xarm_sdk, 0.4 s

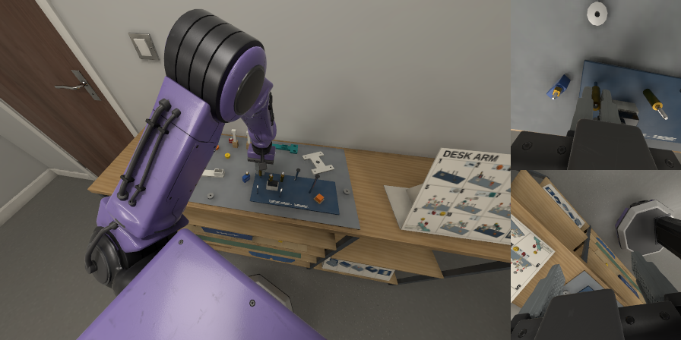R 391 -335 301, 0 0 -100, -99 10 0, 94. L 481 262 71, 0 0 -100, 41 -91 0, 13. Base. Head 34 52. Camera 113 42 614, 52 34 -78, 56 -83 0
right.set_servo_cartesian([390.7, -335.4, 301.4, -180.0, -0.1, -96.0])
right.set_gripper_position(850)
left.set_servo_cartesian([481.2, 261.6, 70.7, -179.9, -0.1, 24.0])
left.set_gripper_position(115)
base.move(0.0, 0.0, 0.0)
head.move(33.8, 51.6)

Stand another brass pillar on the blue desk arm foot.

right.set_servo_cartesian([390.7, -335.5, 301.4, -180.0, -0.1, -96.0])
left.set_servo_cartesian([480.6, 260.9, 48.6, -180.0, 0.0, 24.0])
left.set_gripper_position(0)
base.move(-0.1, 0.0, 0.0)
